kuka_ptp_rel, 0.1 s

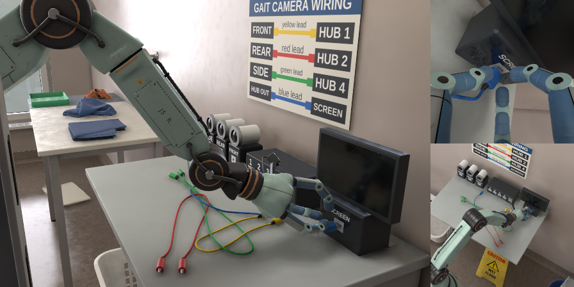R joints 19 41 97 4 -29 60, 690 -261 64, 83 -34 -44, -13 -89 45, 23, tips 0 -21 145, 17 10 144, -16 9 144. Torso joints 287. Base. Camera 166 -791 427, 45 84 -29, 88 -47 0

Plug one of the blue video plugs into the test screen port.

PTP_REL {A1 0.03, A2 0.51, A3 -0.39, A4 -0.08, A5 -0.11, A6 0.06}
GRIP(32.4)
